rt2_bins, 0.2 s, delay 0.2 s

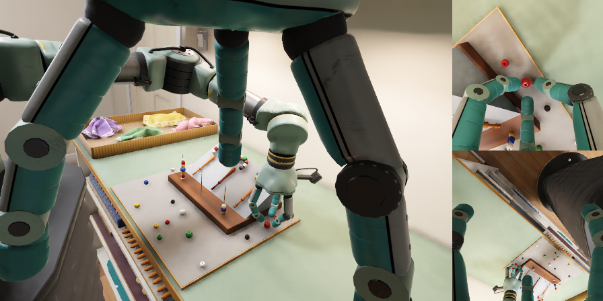R 330 -171 360, 0 0 -100, -57 82 0, 142, tips 0 -82 147, 71 41 147, -71 41 147. L 579 181 45, 0 3 -100, 31 -95 -3, 23, tips 0 19 147, 17 -9 146, -17 -10 147. Base. Camera 299 -282 448, 29 87 -41, 95 -29 7

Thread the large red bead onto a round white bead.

0 128 128 128 128 128 128 0 128 128 128 128 128 128 128 128 128 128 129 126 128 128 128 214 128 128 128 128 128 128 128 128 128 128 128 128
